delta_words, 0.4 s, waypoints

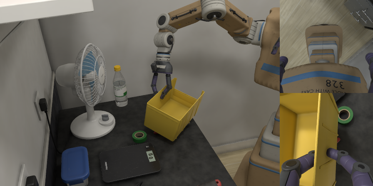R 37 653 1068, -13 91 -40, -84 12 54, 0, tips 0 -7 146, 0 7 145. L 511 442 937, 0 100 0, -84 0 54, 126, tips 0 75 146, 0 -74 147. Camera 1565, -4 51 86, 100 8 0

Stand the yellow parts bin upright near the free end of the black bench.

R left 17 down 15 away 125 tipnear 6 cw 24 tipright 6t500526483i500470482 L right 0 tipaway 0
